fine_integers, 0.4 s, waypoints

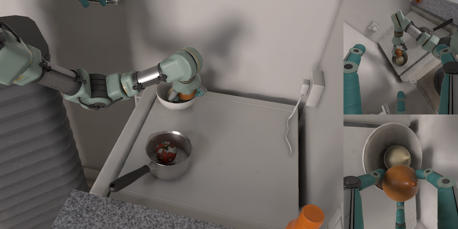R 584 -163 34, 32 47 -82, 91 8 40, 66, tips 0 -43 146, 35 20 146, -35 20 147. L 398 4 352, 39 -66 -65, -86 -51 1, 142, tips 0 82 147, 71 -41 147, -71 -41 147. Camera 103 -917 739, 36 64 -68, 87 -49 -1
58419,-16292,3425,-18899,-22607,-9115,6641,0,-4285,14608,3508,1985,14623,-3536,1967,14659,39774,413,35161,21951,-12451,10109,14210,0,8202,14656,7109,-4106,14653,-7110,-4105,14652

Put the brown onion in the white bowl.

58364,-16415,4760,-18896,-22617,-9121,8604,0,-5646,14620,4621,2638,14621,-4831,2757,14669,39763,425,35167,21949,-12458,10124,14210,0,8202,14656,7110,-4106,14652,-7110,-4105,14652
